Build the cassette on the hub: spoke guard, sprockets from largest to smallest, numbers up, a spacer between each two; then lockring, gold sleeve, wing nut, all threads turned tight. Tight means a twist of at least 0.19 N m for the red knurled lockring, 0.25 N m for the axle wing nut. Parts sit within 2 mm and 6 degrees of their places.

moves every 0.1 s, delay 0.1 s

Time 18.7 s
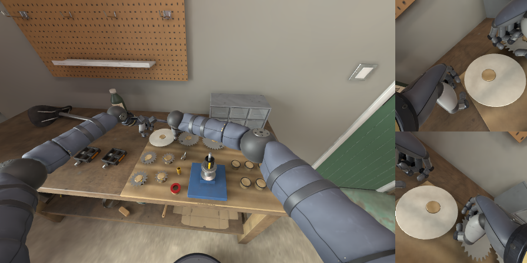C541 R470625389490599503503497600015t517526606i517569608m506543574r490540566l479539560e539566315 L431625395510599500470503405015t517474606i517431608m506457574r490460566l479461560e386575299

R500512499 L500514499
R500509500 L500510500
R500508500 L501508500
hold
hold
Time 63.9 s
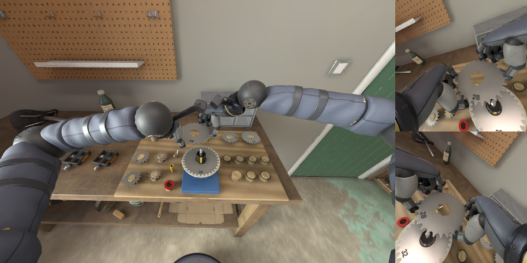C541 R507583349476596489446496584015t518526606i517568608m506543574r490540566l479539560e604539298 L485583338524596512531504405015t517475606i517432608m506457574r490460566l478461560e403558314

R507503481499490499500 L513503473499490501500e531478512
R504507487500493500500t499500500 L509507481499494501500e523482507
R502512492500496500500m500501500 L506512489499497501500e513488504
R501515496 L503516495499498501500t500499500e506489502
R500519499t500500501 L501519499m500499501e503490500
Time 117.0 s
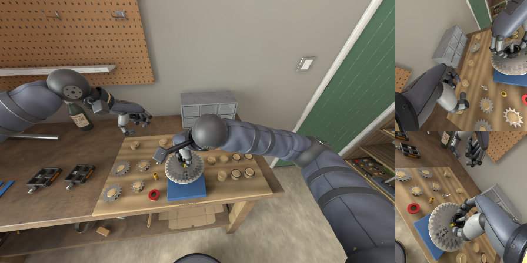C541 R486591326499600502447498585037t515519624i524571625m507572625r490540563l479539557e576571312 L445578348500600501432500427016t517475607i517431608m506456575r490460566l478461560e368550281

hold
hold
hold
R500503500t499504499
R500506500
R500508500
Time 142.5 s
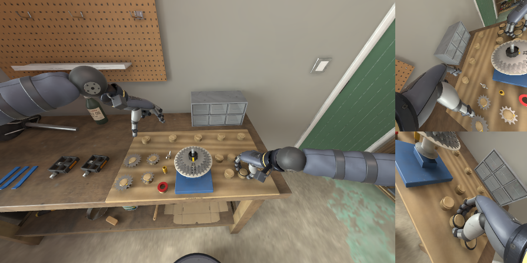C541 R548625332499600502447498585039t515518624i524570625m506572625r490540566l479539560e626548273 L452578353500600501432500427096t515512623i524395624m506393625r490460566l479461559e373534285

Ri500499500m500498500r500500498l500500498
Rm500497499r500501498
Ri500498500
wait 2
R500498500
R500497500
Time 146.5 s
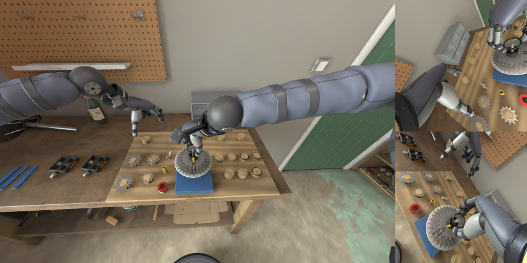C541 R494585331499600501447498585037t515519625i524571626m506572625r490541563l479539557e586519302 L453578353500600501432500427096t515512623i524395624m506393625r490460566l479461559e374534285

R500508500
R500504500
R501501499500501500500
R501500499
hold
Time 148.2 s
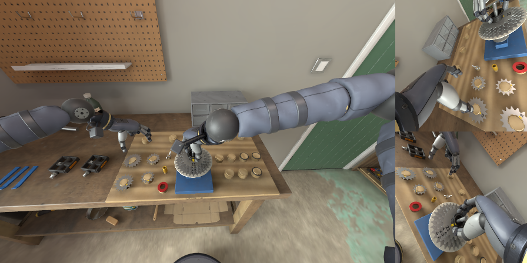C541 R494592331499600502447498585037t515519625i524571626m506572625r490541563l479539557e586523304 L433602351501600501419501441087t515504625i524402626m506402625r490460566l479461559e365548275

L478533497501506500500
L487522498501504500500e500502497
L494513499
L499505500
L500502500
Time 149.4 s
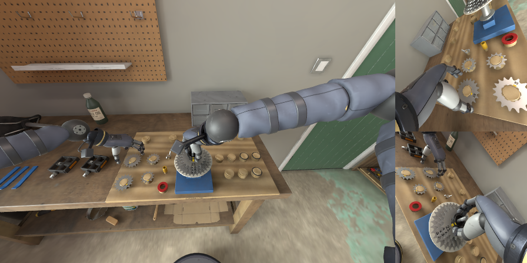C541 R494592331499600502447498585037t515519625i524571626m506572626r490541562l479540556e586523304 L423619350501600501414502449086t515504625i524403626m506402625r490460566l479461559e364552272

R500505500t501504499r500500499 L500514500
Rt500501500i500499500m500499500r499500500 L500512500
Rt500499500i501501501m500501500r500500501 L500509500
Rt500497500i501502500m500503500r500500501l500499501
Rt500496500i500504500m500504500
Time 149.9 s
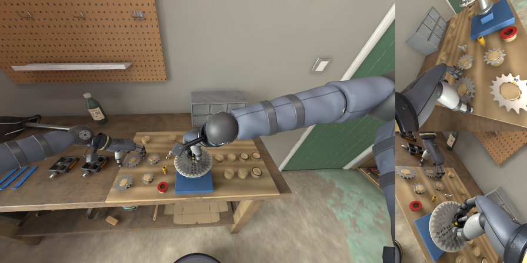C541 R494594331499600502447498585039t516519624i524572626m506573626r490541562l478540556e586524305 L423625349500600500414500449086t515504625i524403626m506402625r490460566l479461559e364553273

Rt500495500i500504500m500504500 Lt500497500i500503500m500504500
Rm500504500 L500500500t500496500i500504500m500505500
Rt500496500 Li500504500m500505500
Ri500501500m500502500 Lt500497500i500504500m500505500
Rt500497501 Lt500497500i500504500m500505500
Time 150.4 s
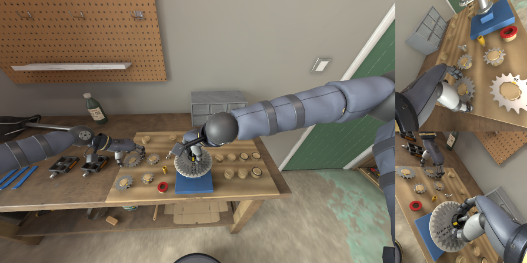C541 R494594331499600502447498585047t516515624i524576626m506577626r490541562l478539557e586524305 L423625350500600500414501449077t515500625i524408626m506408625r490460566l479461559e364553273

Rm500501500 Lt500497500i500504500m500505500
Lt500501500i500504500m501500500
R500501500 Li500504500
Lt500497500i499500500m500502500
Rt499499499 Lt500495500i500501500r500500498l500500498
R500500500 Lr500500497
R500494500e500493497 Li500502500m500503500r500500497l501500497
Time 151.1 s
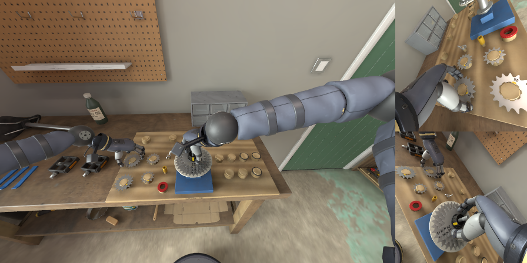C541 R494594331499600501447498585049t515513625i524577626m506578626r490541562l478539557e585524305 L423625349500600500414500449074t515499624i523411626m506409625r490460566l479461559e364553273

R500485500t500499500 Lr500500497
R500474500t500502500i500501500r500500501l501500501 Lr500499498l500499498
R500468500t500503500r500500502l501500502 Lt499496501
R500472500t500503500
R500480499t500502500m500499500r500500502
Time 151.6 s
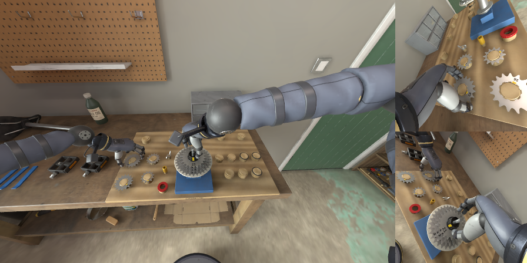C541 R494584331499600502447498585049t515514624i524577626m506578626r490541563l479539558e586518302 L423625349500600500414501449074t515499624i524411625m506410625r490459561l478460556e364553273

R500490500l500500501 L500498500
Rr500499501 L500496500
R500500500r500499501 L500492500
L500489500
L500492500
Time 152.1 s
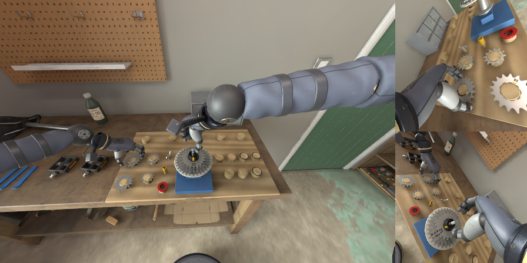C541 R494579331499600502447498585047t515516624i524578626m506577626r490540566l479539559e587516300 L423623349500600500414500449074t515499625i524411625m506410625r490459561l478460555e364553273

hold
hold
L501500500
hold
hold
hold
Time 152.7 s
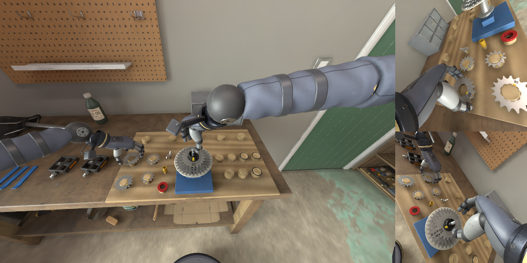C541 R494579331499600502447498585047t515516624i524578626m506577626r490540566l479539559e587516300 L423621349500600500414500449074t515499625i524411625m506410625r490459561l478460555e364553272

R506499503t500497500i500504500m500504500 L503495499
R513499506500499500500e512501494 L508490498500499500500
R524500510500498500500e522504490 L517483495500497500500
R534500513500498500500e530509487 L527476493500495500500
R543499517499498500500e536513483 L537470491501494500500
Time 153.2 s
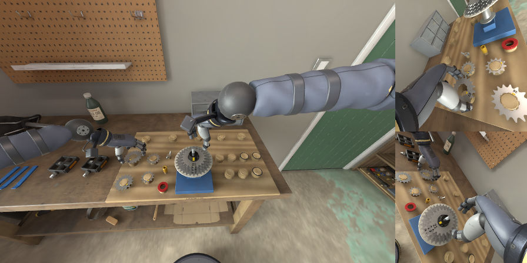C541 R501579334499600502446498584053t515513624i524581626m506581626r490540566l479539559e592517298 L428616348500600500416501446074t515499625i524411625m506410625r490459561l478460555e364552272

R548499520499497500500e537515479 L545466489501493501500
R550499522500497499500 L548464488500492501500
R549499521500497499500 L548463488500491500500
R543499519 L548463488500491500500e515477524
R536500516500498500500 L548464487500491500500e520472527
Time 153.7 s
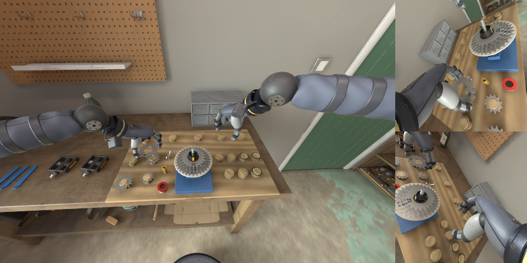C541 R527578344500600500442499581054t515513624i524581626m506581626r490540566l479539559e611526287 L452597342499600502424500435073t515499625i524411625m506410625r490459561l478460555e367544279

R526500511 L549464487500492500500t501496500r500500499e525470529
R517500507500499499500 L549466488500492500500e531468530
R508499504 L547472488500491500500
L546481488500491500500
L543492489500493500500
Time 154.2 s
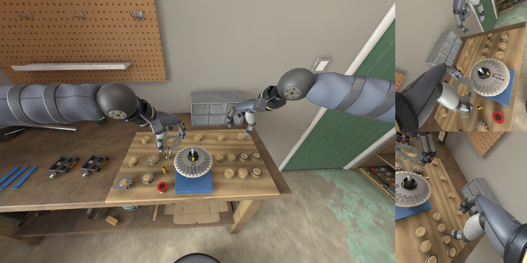C541 R537578349500600500440500580054t515513624i524581626m506581626r490540566l479539559e616530282 L478580334498600502436500423073t516499625i524411625m506410625r490459561l478460555e382528294

L538502491501494500500
L529512493500495500500
L520517495500496500500e524497515
L510519497e514501510
L503518498
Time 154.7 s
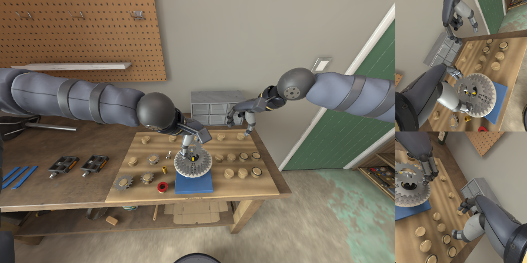C541 R537578349500600501440500580054t515513624i524581626m506581626r490540566l479539559e616530281 L494584330497600502444500417074t516499625i524411625m506410625r490459561l478460555e401522306

L500513499
L499508500
L500504500
hold
Lt499496500
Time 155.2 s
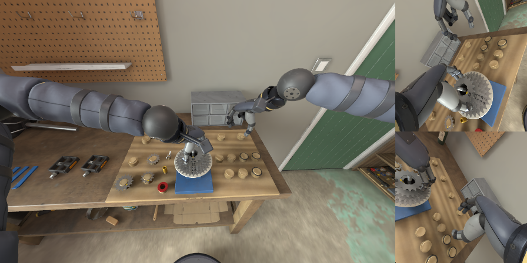C541 R537578349501600501440500580054t515513624i524581626m506581626r490540566l479539559e616530282 L495590330497600502443500418074t516499625i524411625m506410625r490459561l478460555e403524308

hold
hold
R503506500 L500501501
R506513502500501501500 L500503502
R511522504 L500503501
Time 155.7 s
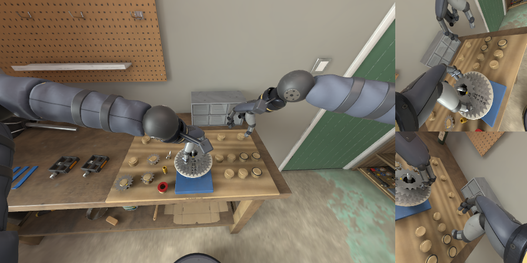C541 R538580349500600501440500580054t515513624i524581626m506581626r490540566l479539559e617530281 L495590330497600502443500417074t515499624i524411625m506410625r490459561l478460555e403524308

R516531505500502500500 L500503501
R520539506500503500500e508516495 L500504500
R521544506501503501500e508517494 L500504500
R521547507501503501500 L500503500
R521545507501503500500
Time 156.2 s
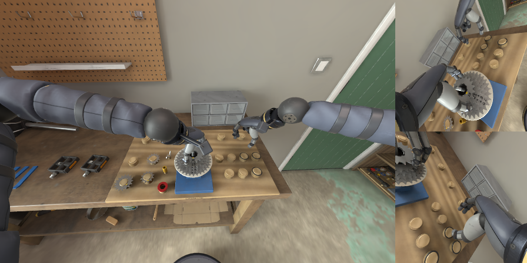C541 R548599352499600501444499583054t515513624i524581626m506581626r490540566l479539559e621538279 L495592331497600502443500418074t515499624i524411625m506410625r490459561l478460555e403525309

R517539505
R512531504501501500500
R507522502
R503513501500501500500
R501506500
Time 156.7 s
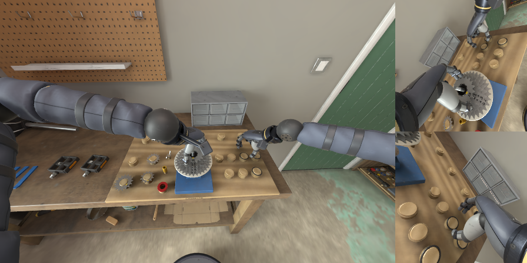C541 R555617354499600502446498584054t515513624i524581626m506581626r490540566l479539559e622547278 L495592331497600502443500417074t515499624i524411625m506410625r490459561l478460555e403526309

hold
hold
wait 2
R499503499 L500501499
R499507499e499500502 L500503499
R499511499e499501502 L500505500
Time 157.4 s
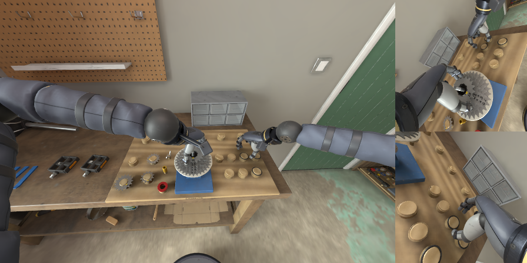C541 R555618354499600502447498585054t515513624i524581626m506581626r490540566l479539559e622548278 L495592331497600502444501417074t515499624i524411625m506410625r490459561l478460555e403526309

R500513499e499504502 L500504500t500497500m500502500
R500513499e499505502 L500502500t500499500i500501500m500501500
R500508500 Lt500501500i500499500m500499500
R500504500 Lt500502500i500497500m500498500
Lt500503500i500496500m500496500
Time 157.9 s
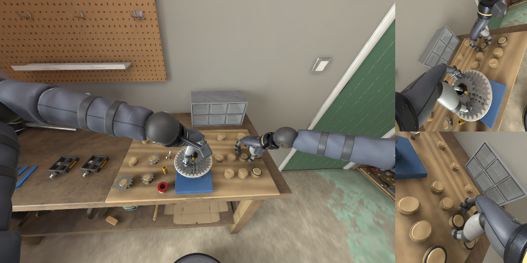C541 R555624354499600502447498584054t515513624i524581626m506581626r490540566l479539559e622549280 L495594331497600502444500417075t515500624i524411625m506409625r490459561l478460555e403527309

Lt500503500i500494500m500495500r500500501l500500501
Rt500505500i499496500m500495500 Lt500501500r500500502l500500502
Rt500506500i499495500 Lr500501504
Ri500495500m500494500 Lr500501503l500500502
Rt500504500i500494500m500494500 Lr500500502
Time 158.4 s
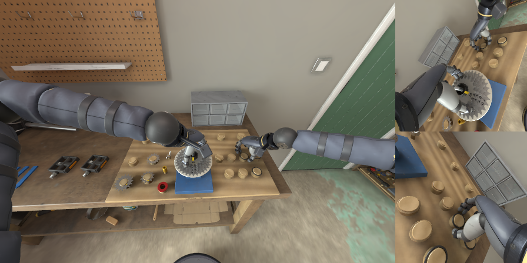C541 R555625354499600502447498585047t515516624i523578626m506578626r490540566l479539559e622549280 L495594331497600502443500417084t515503624i524404625m506404625r490460563l478460557e403527310

Rt500503500i500494500m500494500 Lr500500502
Rt500503500i500494500m500494500 Ll501500501
Rt500499500i500494500m500499500
Rt500501500i500498499m500498499
Rt500504499r500500499l500500499 L500499500l500501501
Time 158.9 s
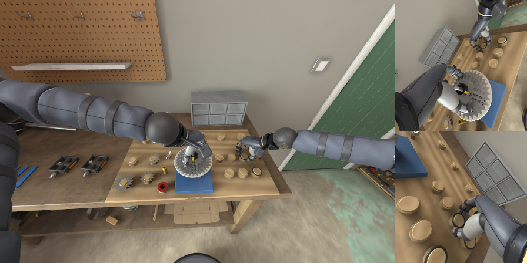C541 R555624354499600502447498585038t515518624i524571626m506571626r490540566l479539559e622549280 L495594331497600502443500418083t515503624i524404625m506404625r490460566l479460559e403527310

Ri500499499m500497499r500501498l500500498 L500493500
L500485500
Rr500501498 L500475499
L500469499e498481490
L500472500
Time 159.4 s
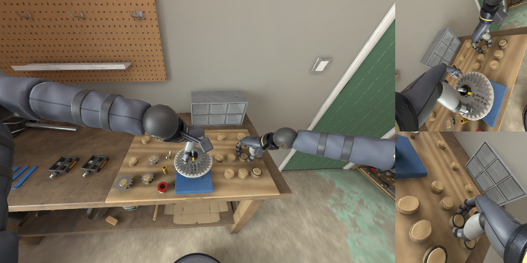C541 R555625354499600502447498585037t515518624i524571625m506571625r490541564l478539557e622549280 L495588330497600502443501418083t515503624i524404625m506404625r490460566l479461560e402524308

L500480500
R500498500 L500490500
R499496500
R499492500
R500489500
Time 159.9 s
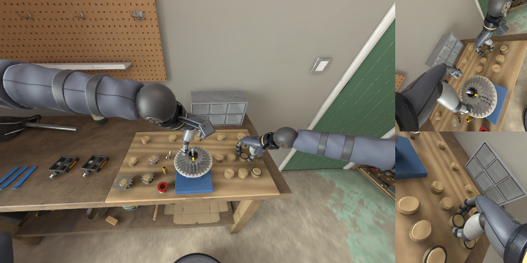C541 R555624354499600502447498585037t515518624i524571625m506571625r490541563l478539557e622549280 L495579330497600502443500417083t515503624i524404625m506404625r490460566l479461560e402519305

R500492499
hold
hold
hold
R500500500
hold
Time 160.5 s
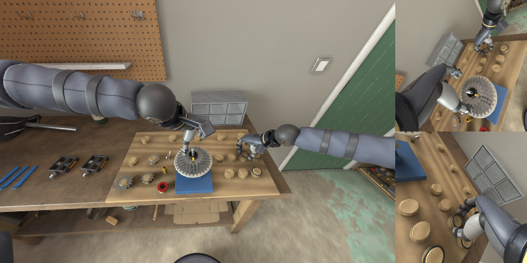C541 R555621354499600502447498585037t515518624i524571625m506571625r490541563l478539557e622548279 L495579330497600502443500418083t515503624i524404625m506404625r490460566l479461560e402519305

hold
R497496499 L494500503t500496501i500501500m500501500
R494491498 L486500507500501500500t500495501r500499498l500500499
R486484495 L476499511500503500500t500497500r500499500l501500500
R477476492 L467499516499503499500t500498500m500501500r500500499l500500499
R468469488e493486508 L458500520499504499500t500499500i500501500m500501500r500500499l500500498
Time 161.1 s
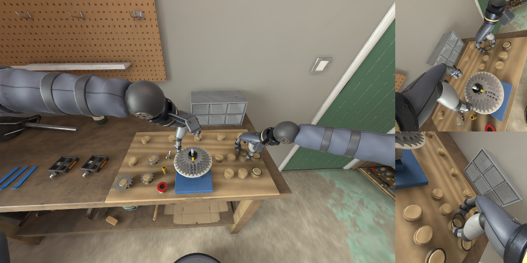C541 R550616352499600502447498585037t515518624i524571625m506571625r490541563l478539557e622547279 L488578334497600502441500419078t515499625i524405625m506405625r490459565l479461559e396521303

R463466485e488481512 L452500523499505499500t500499500m500501500r500500501l500500501
R460464484e486480514 L450499524499505499500t500501500i500501500m500501500l500500501
R459464484e482478516 L451499524499505499500i500501500m500501500
R459464484t501504500r500500499l501500499 L457499522500504500500
R460464483500501500500 L464499518500503500500
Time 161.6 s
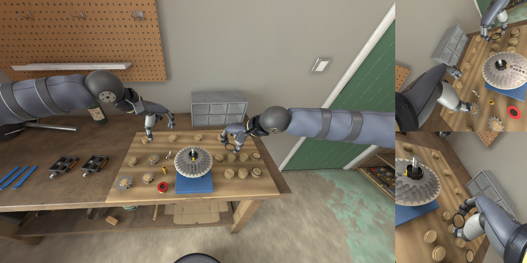C541 R530597345499600502447498585037t515518624i524571625m506571625r490541563l478539557e615537286 L463578347500600500435500424077t515499625i524406625m506406625r490459566l478461560e378532291

R460465484 L474499513500503500500
R459467484 L484500508
R460473484e469476515 L492499504
R461482484e468479514
R464493486e470486514 L500500500500500500500e501496500
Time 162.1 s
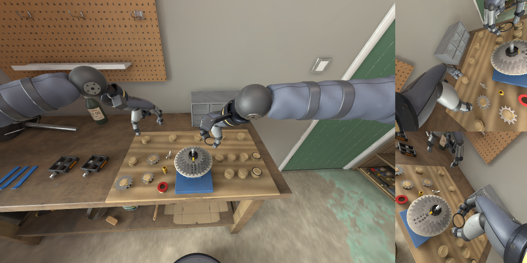C541 R507580336499600502447498585037t516518624i524571625m506571625r490541562l479539556e601524295 L452578353500600500432500427077t515499625i524407625m506406625r490459566l478461560e373536286

R469503488e473493514 L501500500
R478512491
R486518494
R493519497
R498517499
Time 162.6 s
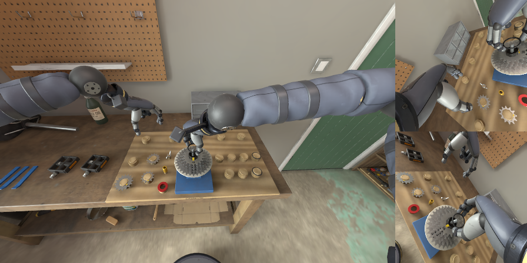C541 R494584331499600502447498585037t516518624i524571625m506571625r490541562l479539556e588521302 L453578353500600500432500427077t515499625i524407625m506406625r490459566l478461560e373535286

R500512499
R500508500
R500504500
R500501500
hold
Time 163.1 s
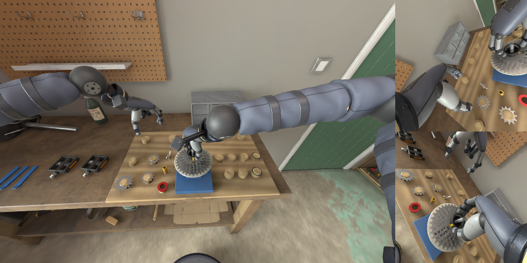C541 R494589331499600502447498585037t516518624i524571625m506571625r490541562l479539556e587525304 L453578353500600500432500427077t515499625i524407625m506406625r490459566l478461560e373535286

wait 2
R500501500 L497504496500498500500
R501503499 L492510492500495500500
R500503499 L486517485500491500500
R500502499 L481524479500488500500
R500503499 L476530473501485500500
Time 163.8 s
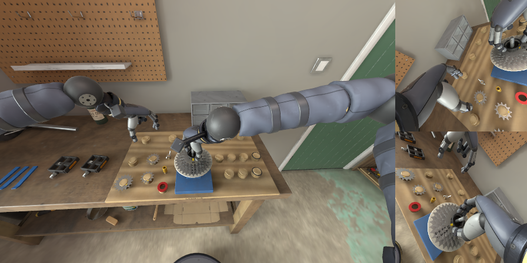C541 R494590331499600502447498585037t516518624i524571625m506571625r490541562l479539556e587525304 L448584348500600500440500420077t515499625i524407625m506406625r490459566l478461560e370537282

R500503500 L473534470501483500500
R500502500 L472536469500482500500
L472537469500481500500
L473536470500482500500
L475535471500483500500
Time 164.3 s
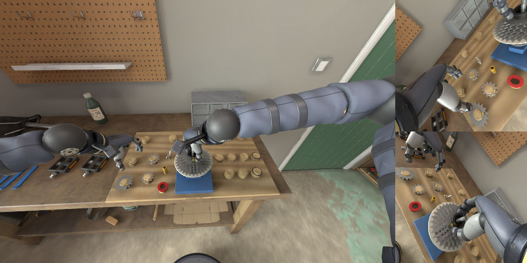C541 R494592331499600502447498585037t516518624i524571625m506571625r490541562l479539556e587526305 L433603332500600502469502405077t515499625i524407625m506406625r490459566l478461560e361549262

L479532477500486500500
Rt499504500m500498500 L485527483500490500500
R500500500 L491519490500494501500
L496511495
L499505498
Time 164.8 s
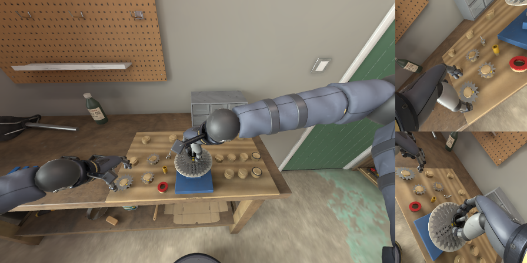C541 R494592331499600502447498585037t515518625i524571625m506571626r490541562l479539556e587526305 L424617323500600502489502401077t515499625i524407625m506406625r490459566l478461560e358555248

L500502500500500500500
hold
hold
hold
R500501500t501504499 L500503500
R500502500 L500507501
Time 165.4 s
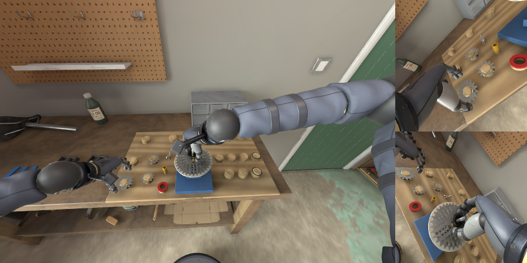C541 R494592331499600502447498585037t515518625i524571625m506571626r490541562l479539556e587526305 L424618323500600502489502401077t515499625i524407625m506406625r490459566l478461560e358555248

R500502500 L500512501500499499500
R500502500t500503500m500498499 L500515500
Rt500501500i500499500m500499500 L501513500
Rt500499500i500501500m500501500 L501508500
Rt500498500i500503500m500503500 L500504500
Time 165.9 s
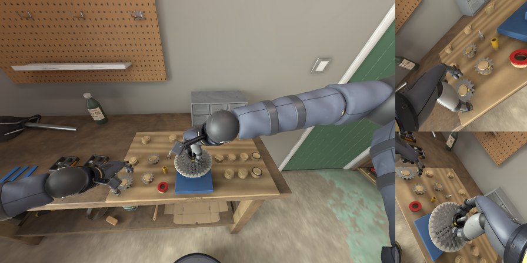C541 R494592331499600502447498585038t515518624i524571625m506571626r490541562l479539556e587527305 L424624323501600502490502401077t515499625i524407625m506406625r490459566l478461560e358555250

Rt500497500i500504500m500504500
Rt500496500i500504500m500504500
Rt500496500 Lt500497500i500504500m500504500
Rt500497500 Lt500496500i500505500m500505500
Rt500498500 Li500505500m500505500
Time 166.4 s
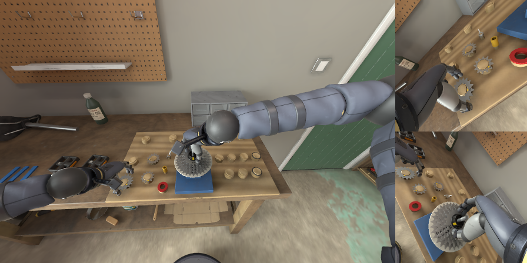C541 R494592331499600502447498585047t515514624i524576625m506576626r490541562l479539556e587527305 L424625323501600502490502401074t515498625i524409625m506408625r490459566l478461560e358555251

Lt500496500i500505500m500505500
Li500505500m500505500
Rt500499500 Lt500501500i500505500m500501500
Lt500499500i500501500
Lt500496500m500501500r500500498l501500499
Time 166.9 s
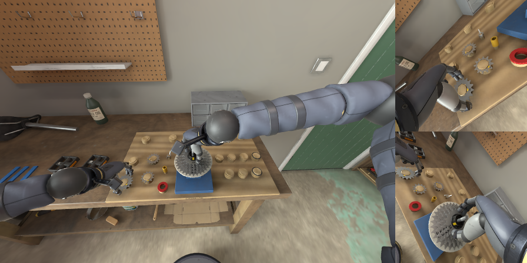C541 R494592331499600502447498585048t515513624i524576625m506576626r490541562l479539556e587527305 L424625323501600502490502401067t515497625i524415625m506413625r490459566l478461560e358555251

R500499500 Lr500500497l501500498
R500493500e500493497
R500486500t500501500i500501500m500502500r500500501 Li500501500m500502500r500500498l500500498
R500478499t500503500r500500502l500500502 Li500502500l500499498
R501472500 Lr500500499
R501475500t500503500r500500502
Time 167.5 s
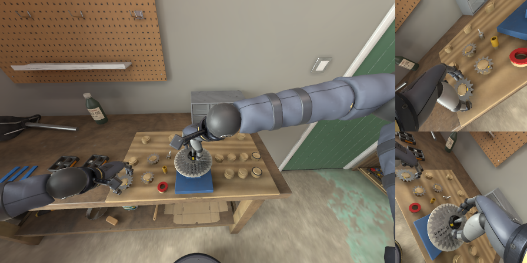C541 R494587331499600502447498585049t515513624i524577625m506578626r490541563l479539557e587523303 L424625323501600502490502401066t515495624i524414625m506413626r490460563l479461557e358555251

R500482500l500500501
R500490500r500499501l500500501 L500499500
Rr500499501 L500496500
L500491500
L501489500
